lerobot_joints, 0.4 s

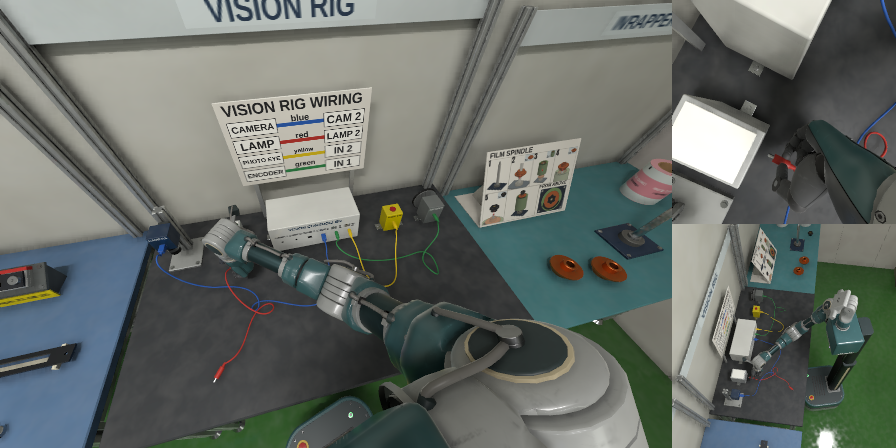R joints 41 0 -44 62 23 -81 153, 624 76 37, 40 60 -69, -21 -68 -70, 1, tips 19 35 106, 19 56 108, 7 45 62, -10 44 55, -22 42 50. Torso joints 845. Base. Camera 122 -37 712, 57 -30 -77, -47 -88 0
{"j1.pos": 40.7, "j2.pos": 0.0, "j3.pos": -44.1, "j4.pos": 61.6, "j5.pos": 23.0, "j6.pos": -81.4, "j7.pos": 153.0, "grip.pos": 1, "thumb_x.pos": 18.9, "thumb_y.pos": 35.2, "thumb_z.pos": 106.0, "index_x.pos": 18.5, "index_y.pos": 56.4, "index_z.pos": 107.7, "middle_x.pos": 6.7, "middle_y.pos": 45.1, "middle_z.pos": 62.0, "ring_x.pos": -10.0, "ring_y.pos": 43.8, "ring_z.pos": 55.3, "little_x.pos": -22.2, "little_y.pos": 42.3, "little_z.pos": 50.3, "t1.pos": 845.2, "forward.pos": 0.0, "left.pos": 0.0, "turn_left.pos": 0.0}

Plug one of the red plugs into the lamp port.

{"j1.pos": 42.1, "j2.pos": -0.1, "j3.pos": -44.1, "j4.pos": 58.7, "j5.pos": 23.5, "j6.pos": -79.0, "j7.pos": 149.6, "grip.pos": 0, "thumb_x.pos": 19.3, "thumb_y.pos": 41.9, "thumb_z.pos": 102.8, "index_x.pos": 19.5, "index_y.pos": 49.4, "index_z.pos": 103.6, "middle_x.pos": 6.7, "middle_y.pos": 45.2, "middle_z.pos": 61.9, "ring_x.pos": -10.1, "ring_y.pos": 44.0, "ring_z.pos": 55.0, "little_x.pos": -21.8, "little_y.pos": 42.3, "little_z.pos": 50.4, "t1.pos": 845.1, "forward.pos": 0.1, "left.pos": 0.0, "turn_left.pos": 0.0}
